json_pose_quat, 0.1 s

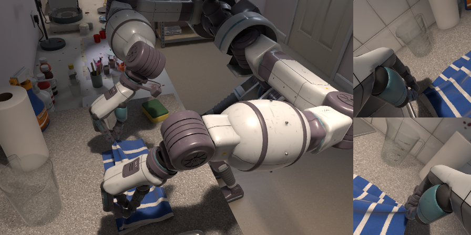R 647 441 227, 3 -1 -100, 100 8 3, 0, tips 21 49 154, 31 64 155, 7 53 150. L 637 710 247, 3 -3 -100, -98 17 -3, 0, tips 20 -52 152, 31 -65 154, 6 -64 154. Camera 650 1127 832, -22 -75 -63, -96 28 1
{"right": {"position": [0.647, 0.441, 0.227], "rotation": [0.014, 0.678, 0.734, 0.009], "gripper": 0.000, "thumb": [0.021, 0.049, 0.154], "index": [0.031, 0.064, 0.155], "middle": [0.007, 0.053, 0.150]}, "left": {"position": [0.637, 0.710, 0.247], "rotation": [0.000, -0.644, 0.765, -0.021], "gripper": 0.000, "thumb": [0.020, -0.052, 0.152], "index": [0.031, -0.065, 0.154], "middle": [0.006, -0.064, 0.154]}}

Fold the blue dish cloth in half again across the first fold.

{"right": {"position": [0.655, 0.441, 0.209], "rotation": [0.013, 0.679, 0.734, 0.010], "thumb": [0.025, 0.083, 0.138], "index": [0.028, 0.038, 0.143], "middle": [0.007, 0.050, 0.148]}, "left": {"position": [0.637, 0.710, 0.246], "thumb": [0.022, -0.054, 0.152], "index": [0.030, -0.062, 0.153], "middle": [0.006, -0.063, 0.153]}}
